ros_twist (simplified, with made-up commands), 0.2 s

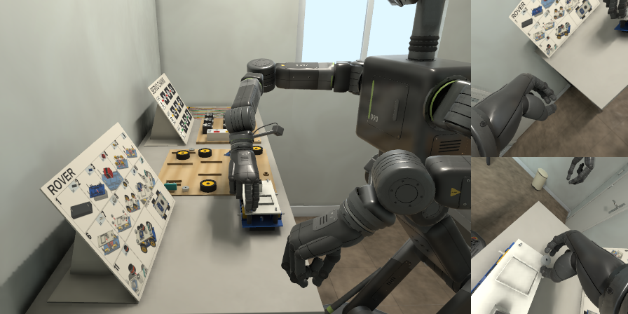R 443 17 92, 0 -1 -100, 11 99 -1, 31, tips 15 24 125, 23 70 126, 6 70 125, -10 40 66, -21 39 60. L 429 382 151, 0 0 -100, -91 42 0, 5, tips 15 -37 124, 24 -56 125, 6 -57 125, -10 -40 66, -22 -39 60. Base. Camera 641 809 551, -18 -91 -38, -98 20 0

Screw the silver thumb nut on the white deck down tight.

right_twist: {linear: {x: 0.003, y: 0.002, z: 0.000}, angular: {x: 0.02, y: 0.04, z: 1.51}}
right_gripper: {position: 0.031}
right_thumb: {thumb_x: 0.000, thumb_y: 0.000, thumb_z: 0.000}
right_index: {index_x: 0.000, index_y: 0.000, index_z: 0.000}
right_middle: {middle_x: 0.000, middle_y: 0.000, middle_z: 0.000}
right_ring: {ring_x: 0.000, ring_y: 0.000, ring_z: 0.000}
right_little: {little_x: 0.000, little_y: 0.000, little_z: 0.000}
left_twist: {linear: {x: 0.000, y: 0.000, z: 0.000}, angular: {x: 0.00, y: 0.00, z: 0.00}}
left_gripper: {position: 0.005}
left_thumb: {thumb_x: 0.000, thumb_y: 0.000, thumb_z: 0.000}
left_index: {index_x: 0.000, index_y: 0.000, index_z: 0.000}
left_middle: {middle_x: 0.000, middle_y: 0.000, middle_z: 0.000}
left_ring: {ring_x: 0.000, ring_y: 0.000, ring_z: 0.000}
left_little: {little_x: 0.000, little_y: 0.000, little_z: 0.000}
cmd_vel: {linear: {x: 0.000, y: 0.000}, angular: {z: 0.00}}
